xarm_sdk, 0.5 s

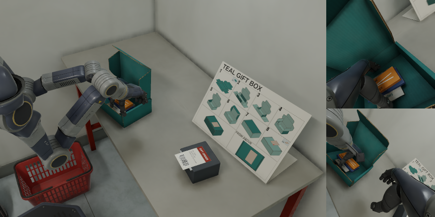R 498 -133 983, 8 2 -100, 95 30 9, 70, tips 15 4 124, 21 89 125, 4 90 125, -12 90 122, -28 90 109. L 573 68 848, 0 0 -100, -100 -7 0, 96, tips 15 12 123, 21 -104 125, 4 -106 125, -13 -107 122, -28 -103 103. Base. Camera 21 -927 1774, 47 59 -66, 78 -63 0
right.set_servo_cartesian([498.0, -133.1, 982.5, 175.1, 0.1, 107.7])
right.set_gripper_position(622)
right.move_thumb(15.4, 4.2, 124.3)
right.move_index(21.1, 89.3, 125.3)
right.move_middle(3.9, 89.7, 125.0)
right.move_ring(-12.4, 89.8, 121.7)
right.move_little(-27.6, 90.4, 108.8)
left.set_servo_cartesian([572.9, 67.9, 847.8, -179.9, 0.0, -86.2])
left.set_gripper_position(850)
left.move_thumb(14.9, 12.1, 122.7)
left.move_index(21.0, -104.3, 124.7)
left.move_middle(3.7, -106.4, 125.2)
left.move_ring(-12.7, -106.7, 121.5)
left.move_little(-27.8, -102.7, 103.2)
base.move(0.0, 0.0, 0.0)

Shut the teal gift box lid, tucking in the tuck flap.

right.set_servo_cartesian([498.0, -133.0, 982.5, 175.1, 0.1, 107.7])
right.move_thumb(15.4, 3.6, 124.4)
right.move_index(21.1, 89.2, 125.8)
right.move_middle(3.9, 89.5, 125.0)
right.move_ring(-12.3, 90.2, 121.7)
right.move_little(-27.8, 91.5, 108.8)
left.set_servo_cartesian([569.1, 69.9, 881.5, -179.9, 0.0, -87.1])
left.move_thumb(15.0, 12.2, 122.6)
left.move_index(21.3, -105.7, 124.2)
left.move_middle(3.7, -106.6, 125.2)
left.move_ring(-12.6, -106.9, 121.4)
left.move_little(-28.3, -104.0, 102.3)
base.move(0.1, 0.0, 0.0)
